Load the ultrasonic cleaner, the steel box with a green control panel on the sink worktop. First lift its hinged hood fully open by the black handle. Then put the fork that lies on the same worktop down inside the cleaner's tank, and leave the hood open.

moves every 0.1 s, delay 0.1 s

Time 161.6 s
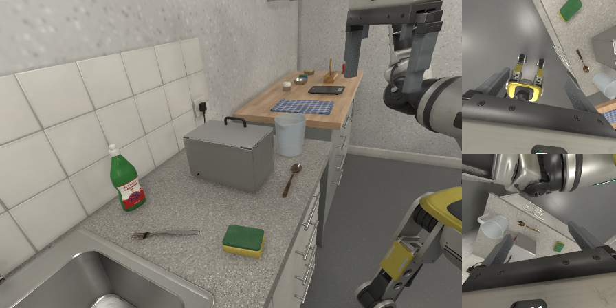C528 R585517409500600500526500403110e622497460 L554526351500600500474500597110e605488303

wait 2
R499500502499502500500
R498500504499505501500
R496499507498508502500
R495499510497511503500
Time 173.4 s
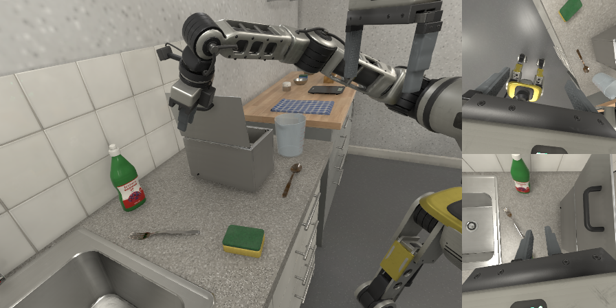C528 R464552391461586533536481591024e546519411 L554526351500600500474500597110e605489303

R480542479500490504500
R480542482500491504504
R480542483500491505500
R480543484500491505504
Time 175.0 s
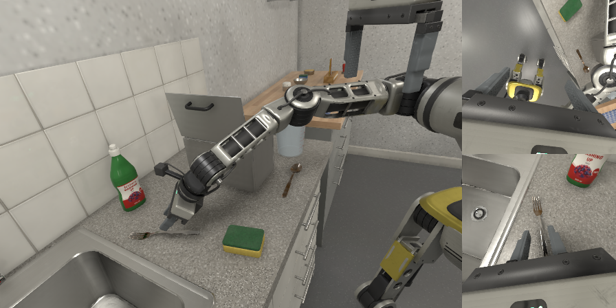C528 R443609374435575512503486599035e537550406 L554526351500600500474500597110e605489303

R496515503500500500488
R496521505
R496522505500501501497
R498517503
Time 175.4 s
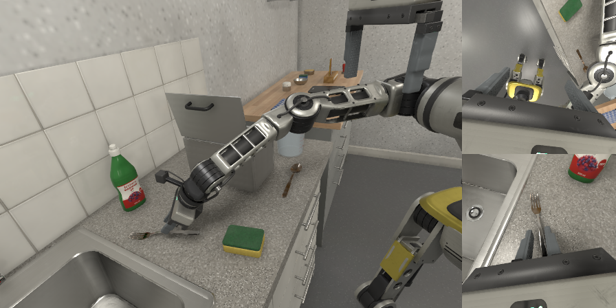C528 R441616376435575512503486599020e537555404 L554526351500600500474500597110e605489303

R500512501500500500500
R500507501
R500505501
hold
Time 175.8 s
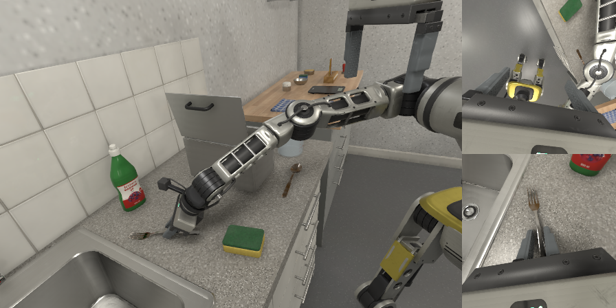C528 R441620377435575513503486599020e538559403 L554526351500600500474500597110e605489303

hold
R500500500500500500480
hold
hold
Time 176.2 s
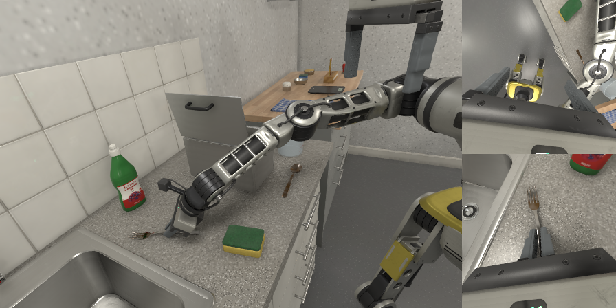C528 R441621377435575513503486599009e538559403 L554526351500600500474500597110e605489303

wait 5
R500501499
hold
hold
hold
R500493498
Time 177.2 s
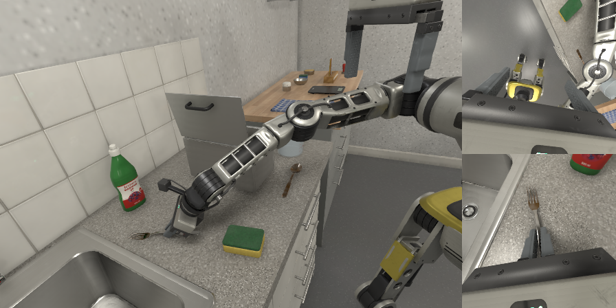C528 R441621377435575513503486599009e538560402 L554525351500600500474500597110e605489303

R501483496
R502469494500501500500
R504460490500503501500
R507455487499504501500
